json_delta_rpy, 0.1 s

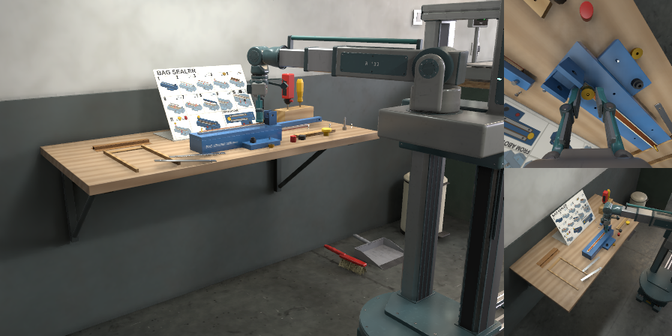R 261 -600 911, 0 0 -100, 69 73 0, 26. Base. Camera 1324 870 1227, -55 -79 -27, -82 57 -1

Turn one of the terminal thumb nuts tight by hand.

{"arm": {"position": {"x": 0.5, "y": 0.2, "z": -0.2}, "rotation": {"roll": 0.1, "pitch": 0.0, "yaw": 12.0}}}
